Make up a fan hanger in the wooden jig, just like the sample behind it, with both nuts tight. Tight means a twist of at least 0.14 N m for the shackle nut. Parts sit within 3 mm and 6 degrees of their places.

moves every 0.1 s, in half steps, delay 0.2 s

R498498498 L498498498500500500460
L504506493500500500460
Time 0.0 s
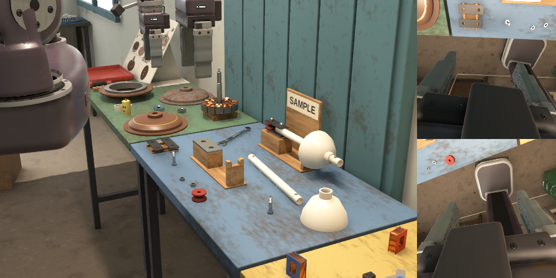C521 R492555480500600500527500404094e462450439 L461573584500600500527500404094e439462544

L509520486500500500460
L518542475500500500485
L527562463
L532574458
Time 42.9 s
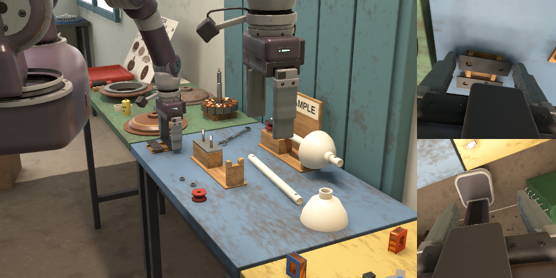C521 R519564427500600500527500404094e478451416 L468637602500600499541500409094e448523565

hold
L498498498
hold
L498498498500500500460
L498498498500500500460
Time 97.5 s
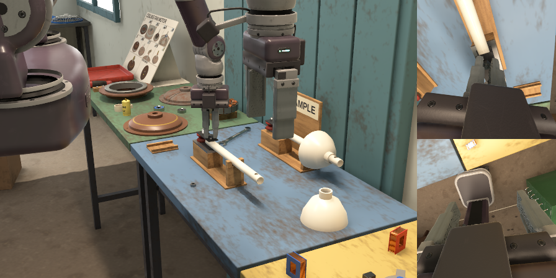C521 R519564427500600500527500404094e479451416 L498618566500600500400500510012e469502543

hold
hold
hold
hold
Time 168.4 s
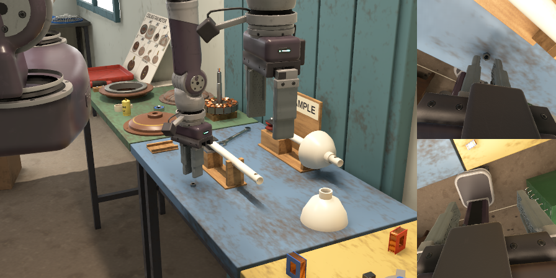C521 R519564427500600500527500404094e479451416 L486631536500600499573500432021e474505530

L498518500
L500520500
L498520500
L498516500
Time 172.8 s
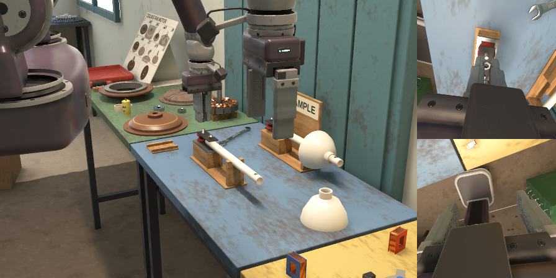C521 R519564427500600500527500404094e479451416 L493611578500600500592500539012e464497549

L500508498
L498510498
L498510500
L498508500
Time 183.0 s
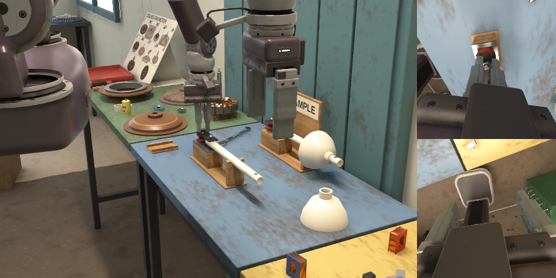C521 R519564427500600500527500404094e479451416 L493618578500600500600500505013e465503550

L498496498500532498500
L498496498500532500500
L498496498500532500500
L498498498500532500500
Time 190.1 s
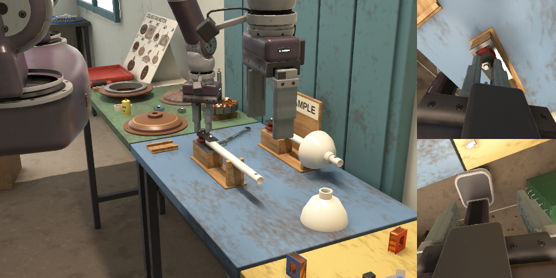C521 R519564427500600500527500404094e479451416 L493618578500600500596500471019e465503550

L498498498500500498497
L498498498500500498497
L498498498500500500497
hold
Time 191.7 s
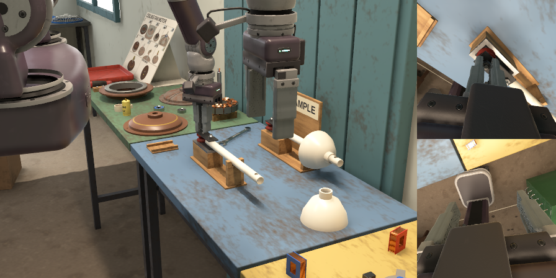C521 R519564427500600500527500404094e479451416 L493618578500600500582500442013e465503550

L498498498500580500500
L498498498500582500500
L498498498500580500500
L498498498500582500500
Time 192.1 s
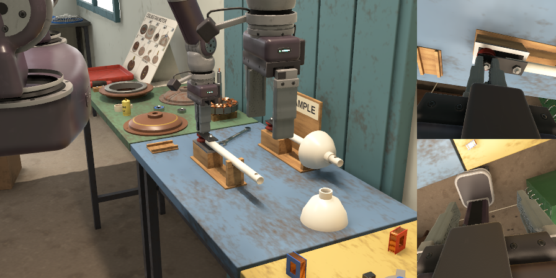C521 R519564427500600500527500404094e479451416 L493618578500600500535500406013e465503550

L498498498500582500500
L498498498500580500500
L498498498500580498500
L498498498500580498500
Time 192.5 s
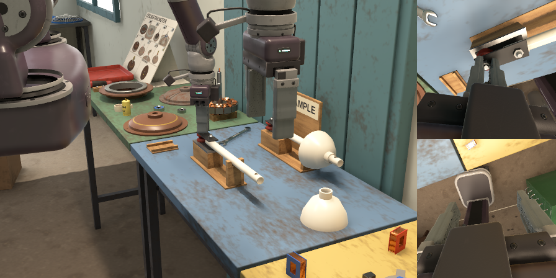C521 R519564427500600500527500404094e479451416 L493618578500600499476499403013e465503550

L498498498500580500500
L498498498500580500500
L498498498500582500500
L498498498500582500500
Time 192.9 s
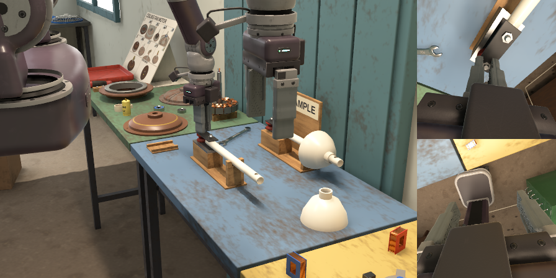C521 R519564427500600500527500404094e479451416 L493618578500600499426500433013e465503550

L498498498500580500500
L498498498500580498500
L498498498500582498500
L498498498500564500500
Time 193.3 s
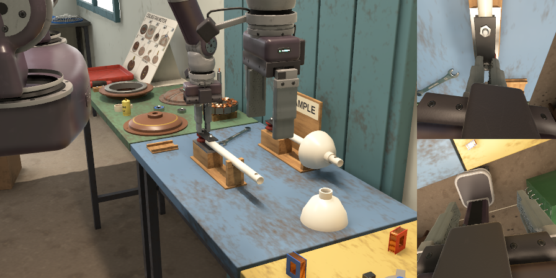C521 R519564427500600500527500404094e479451416 L493618578500600499402499479013e465504550

L498498498500532500500
hold
hold
L498498498500500500508
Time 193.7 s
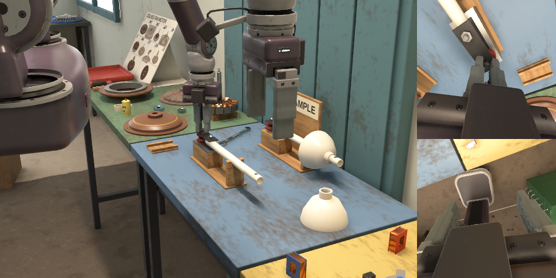C521 R519564427500600500527500404094e479451416 L493618578500600499404500529013e465504549

hold
hold
hold
L498496500500474500500
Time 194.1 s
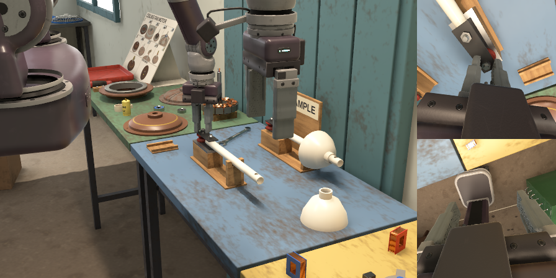C521 R519564427500600500527500404094e479451416 L493618578500600499405500530021e465504549

L498498500500426500500
L498498498500392500500
L498498498500380500500
L498496498500378500500
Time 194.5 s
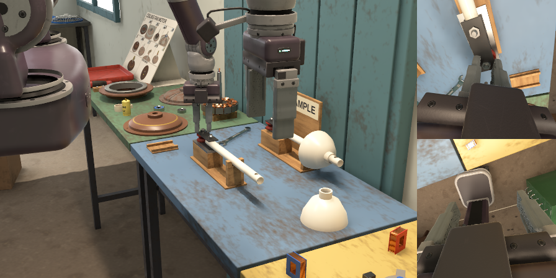C521 R519564427500600500527500404094e479451416 L493618578500600499400500496021e465504550

L498498498500376500500
L500498500500376500500
L498498500500378502500
L498498498500378502500
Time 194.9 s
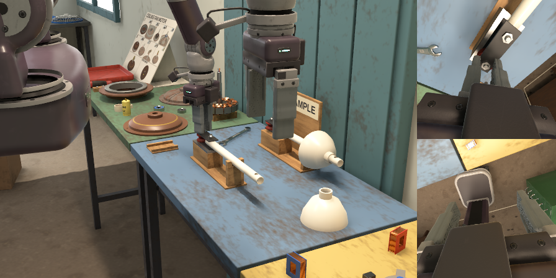C521 R519564427500600500527500404094e479451416 L493618578501600499441500419021e465503550

L498498498500378500500
L498498498502378500500
L498496500500378500500
L498496498500376500500
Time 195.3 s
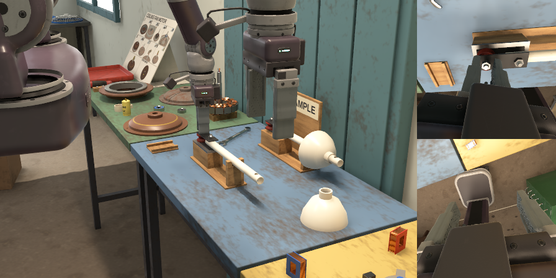C521 R519564427500600500527500404094e479451416 L493618578501600500526500403021e465503550

L500498498500376500500
L500498498500404500500
L498498498500454500500
L498498500500488500500
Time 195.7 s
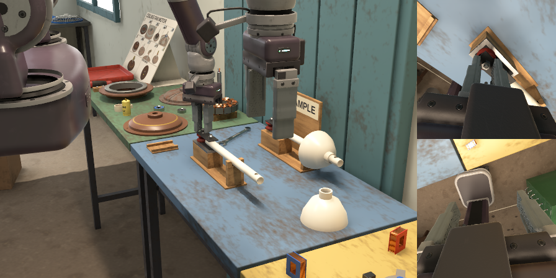C521 R519564427500600500527500404094e479451416 L493618578500600500591500459021e465503549

hold
L498498498
hold
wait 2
L498496498500500500497
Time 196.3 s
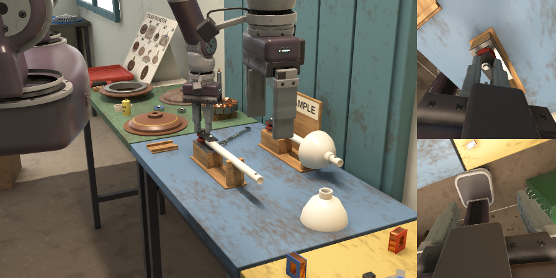C521 R519564427500600500527500404094e479451416 L493618578500600500595500470021e465504549

L498496498500500500497
L498498500500500498497
L498498500500500498497
L498498498500500500497
L498498498500500500497
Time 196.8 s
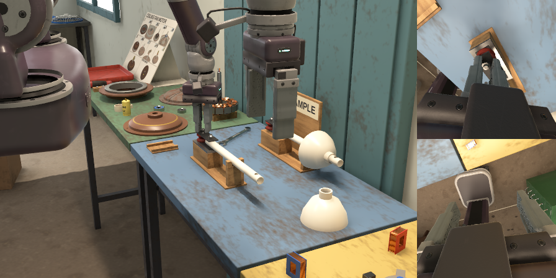C521 R519564427500600500527500404094e479451416 L493618578500600500595500470015e465503549

L498498498500500500497
hold
L498498498500500500497
hold
hold
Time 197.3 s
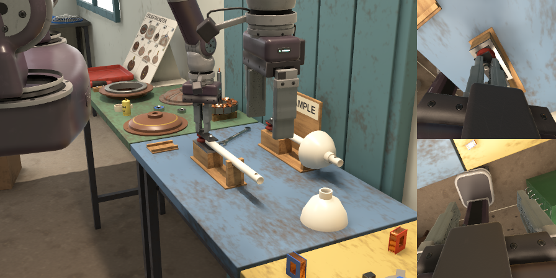C521 R519564427500600500527500404094e479451416 L493618578500600500595500470013e465503550

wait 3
L498498498500518500500
L498498498500550500500
L498498498500574500500
L498498498500582500500
L498498498500580500500
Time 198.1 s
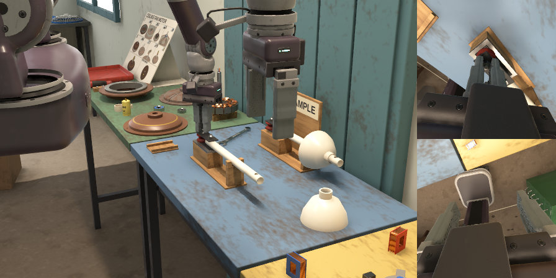C521 R519564427500600500527500404094e479451416 L493618578500600500586500448013e465503549

L498498498500580500500
L498498498500582500500
L498498498500582500500
L498498498500580498500
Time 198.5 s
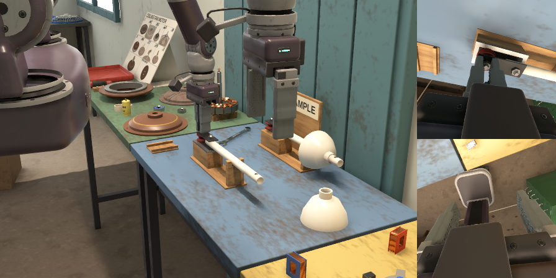C521 R519564427500600500527500404094e479451416 L493618578500600500549500413013e465503550

L498498498500580498500
L498498498500582500500
L498498498502582500500
L498498498502582500500
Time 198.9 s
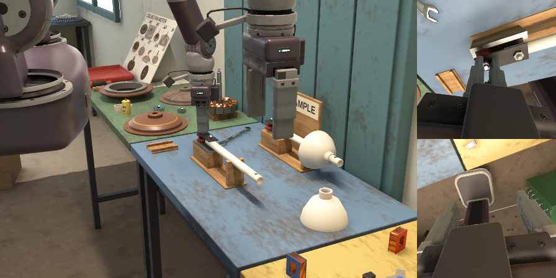C521 R519564427500600500527500404094e479451416 L493618578501600499484499401013e465503550

L498498498500582500500
L498498498500580500500
L498498498500580500500
L498498498500582500500
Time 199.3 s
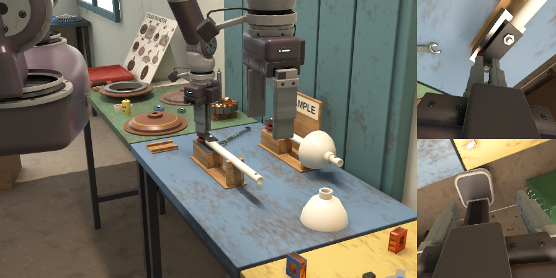C521 R519564427500600500527500404094e479451416 L493618578500600499430500428013e465504549

L498498498500580500500
L498498498500580498500
L498498498500580498500
L498498498500582500500
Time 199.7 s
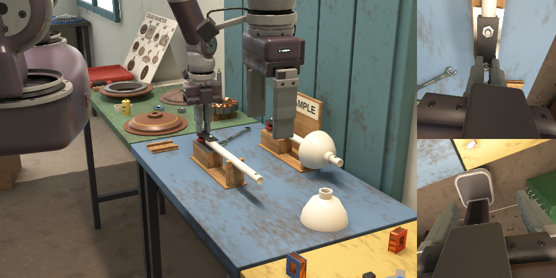C521 R519564427500600500527500404094e479451416 L493618578499600500402499479013e465504549

L498498498500564500500
L498498498500530500500
hold
hold
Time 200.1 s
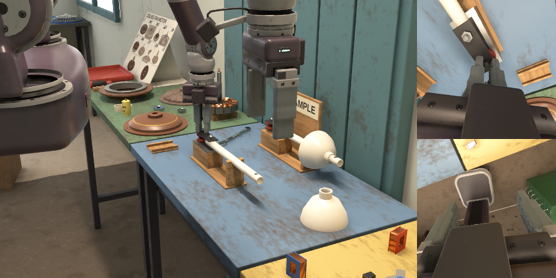C521 R519564427500600500527500404094e479451416 L493618578499600500404500527013e465504549

L498498498500500500508
hold
hold
hold
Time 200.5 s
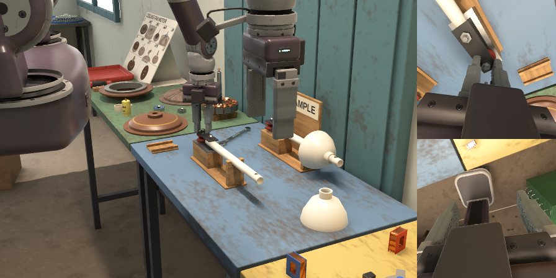C521 R519564427500600500527500404094e479451416 L493618578499600500405499530021e465504549

hold
L498498500500472500500
L498498500500426500500
L498496498500392500500
L498496498500380500500
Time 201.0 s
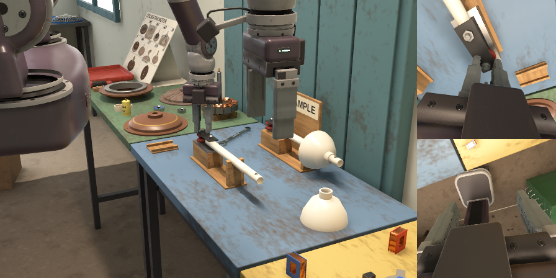C521 R519564427500600500527500404094e479451416 L493618578499600500401499516021e465504549

L498498498500376500500
L498498498500378500500
L498498498500378500500
L498498500500380500500
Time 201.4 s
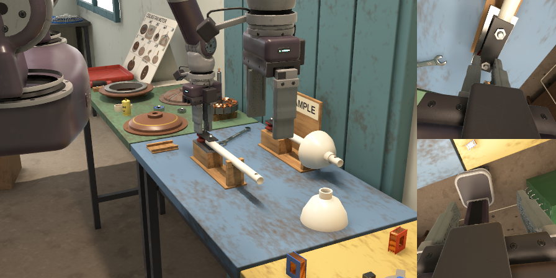C521 R519564427500600500527500404094e479451416 L493618578500600499425499434021e465504549

L498498500500378502500
L500498498500380502500
L500498498500378500500
L498498498500376500500
